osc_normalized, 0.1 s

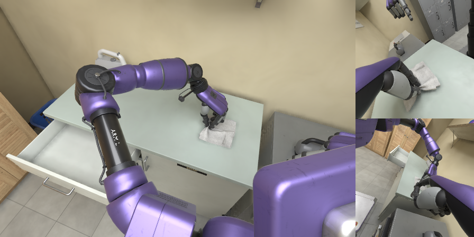R 523 -152 1103, 1 6 -100, 26 96 6, 0, tips 57 136 165, 50 193 213, 10 71 112, -17 65 103, -38 65 95. L 735 322 936, 0 -1 -100, -1 100 -1, 0, tips 26 -69 219, 37 -93 221, 7 -88 220, -22 -88 213, -48 -91 191. Camera 6 308 1807, 62 18 -77, 34 -94 6

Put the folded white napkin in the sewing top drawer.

[0.000, 0.000, 0.000, 0.000, 0.000, 0.000, 1.00, 0.000, 0.000, 0.000, 0.000, 0.000, 0.000, 0.000, 0.000, 0.000, 0.000, 0.000, 0.000, 0.000, 0.000, 0.000, -0.001, -0.025, 0.085, 0.000, 0.000, 0.000, 0.99, 0.000, 0.000, 0.000, 0.000, 0.000, 0.000, 0.000, 0.000, 0.000, 0.000, 0.000, 0.000, 0.000, 0.000, 0.000]
